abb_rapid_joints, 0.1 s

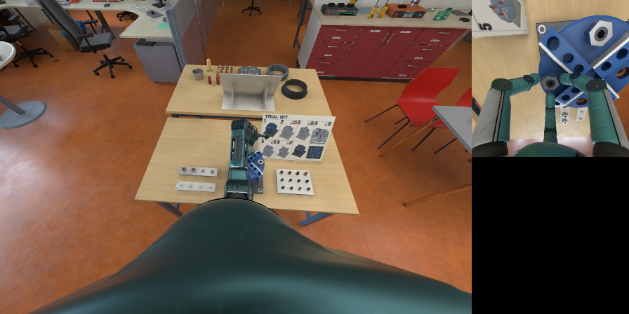R joints 8 30 77 -23 -74 -146, 586 -115 205, -1 0 -100, -73 68 0, 38, tips 0 -28 152, 24 14 152, -23 13 152. Torso joints 797. Camera 99 -7 917, 52 -5 -85, -9 -100 0
MoveAbsJ [8.3,29.7,77.4,-22.6,-74.0,-145.6], vmax, fine, tool0;
g_MoveTo 38.1;
Set_thumb [0.0,-27.8,152.3];
Set_index [23.6,13.6,152.2];
Set_middle [-23.4,13.5,152.4];
Set_torso [797.0];

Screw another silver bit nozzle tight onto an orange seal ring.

MoveAbsJ [9.6,28.2,79.3,-16.6,-70.7,-155.1], vmax, fine, tool0;
g_MoveTo 38.4;
Set_thumb [0.0,-27.7,152.3];
Set_index [23.3,13.4,152.0];
Set_middle [-23.4,13.2,152.5];
